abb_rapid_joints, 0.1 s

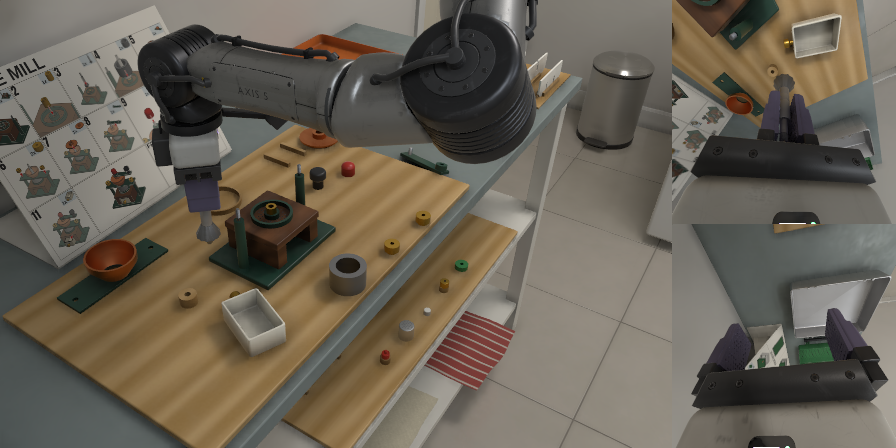R joints 49 24 -36 87 46 -115 35, 583 -213 1226, 0 0 -100, 0 100 0, 94. L joints 53 22 -95 111 51 -86 44, 340 23 1056, 0 0 -100, 73 68 0, 14. Torso joints 633. Base. Camera 829 525 1526, -68 -42 -60, -53 85 0
T_ROB_R: MoveAbsJ [48.9,23.7,-35.8,87.1,46.3,-115.1,34.7], vmax, fine, tool0;
T_ROB_R: g_MoveTo 94.0;
T_ROB_L: MoveAbsJ [53.0,22.0,-94.8,110.6,51.1,-85.8,44.5], vmax, fine, tool0;
T_ROB_L: g_MoveTo 13.5;
Set_torso [633.4];
Set_base [0.0,0.0,0.0];

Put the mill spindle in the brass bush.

T_ROB_L: MoveAbsJ [50.5,21.4,-96.1,118.1,48.3,-90.1,51.4], vmax, fine, tool0;
T_ROB_L: g_MoveTo 8.0;
Set_base [-0.2,0.0,0.0];
